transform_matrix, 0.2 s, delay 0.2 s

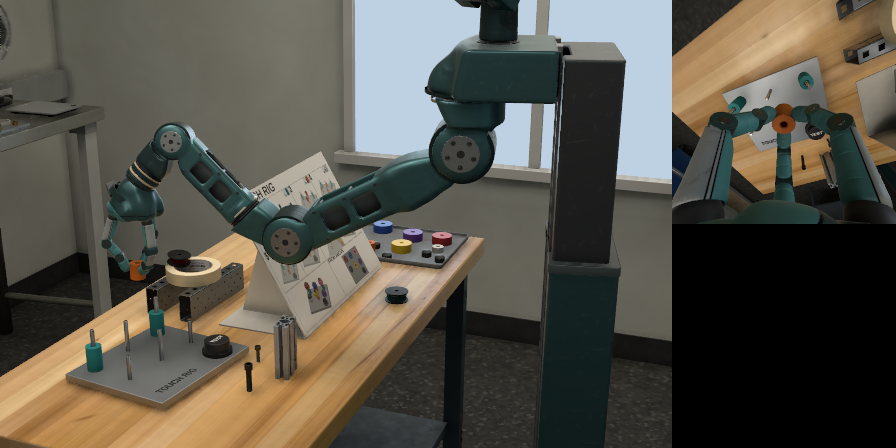R 664 19 176, 5 0 -100, -94 -35 -5, 22, tips 0 -20 152, 17 10 152, -17 10 152. Base. Camera -6 1558 780, 18 -93 -31, -98 -19 -1
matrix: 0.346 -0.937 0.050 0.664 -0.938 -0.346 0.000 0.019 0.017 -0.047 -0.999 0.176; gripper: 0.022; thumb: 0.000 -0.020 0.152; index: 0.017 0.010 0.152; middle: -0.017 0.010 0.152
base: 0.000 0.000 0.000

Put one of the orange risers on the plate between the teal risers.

matrix: 0.392 -0.920 0.004 0.679 -0.920 -0.392 0.002 0.054 -0.001 -0.004 -1.000 0.117; gripper: 0.007; thumb: 0.000 -0.009 0.147; index: 0.003 0.000 0.144; middle: -0.004 0.000 0.145
